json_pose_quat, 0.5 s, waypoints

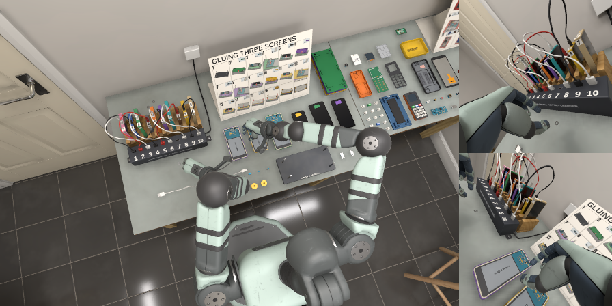R 538 -53 111, -9 23 -97, 91 40 1, 12, tips 13 22 105, 13 56 106, 5 37 62, -8 34 55. L 491 188 110, 37 11 -92, -56 -76 -32, 9, tips 12 -24 105, 13 -55 105, 5 -37 62, -8 -34 56. Base. Camera 196 148 1253, 25 -9 -96, -28 -96 2
{"right": {"position": [0.538, -0.053, 0.111], "rotation": [0.101, -0.541, -0.832, -0.075], "gripper": 0.012, "thumb": [0.013, 0.022, 0.105], "index": [0.013, 0.056, 0.106], "middle": [0.005, 0.037, 0.062], "ring": [-0.008, 0.034, 0.055]}, "left": {"position": [0.491, 0.188, 0.110], "rotation": [0.117, -0.925, 0.323, -0.159], "gripper": 0.009, "thumb": [0.012, -0.024, 0.105], "index": [0.013, -0.055, 0.105], "middle": [0.005, -0.037, 0.062], "ring": [-0.008, -0.034, 0.056]}, "base": [0.000, 0.000, 0.000]}

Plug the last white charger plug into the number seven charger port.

{"right": {"position": [0.505, -0.071, 0.103], "rotation": [0.113, -0.621, -0.770, -0.100]}, "left": {"position": [0.448, 0.208, 0.094], "rotation": [0.180, -0.838, 0.514, 0.026], "thumb": [0.012, -0.025, 0.105], "ring": [-0.008, -0.034, 0.055]}}
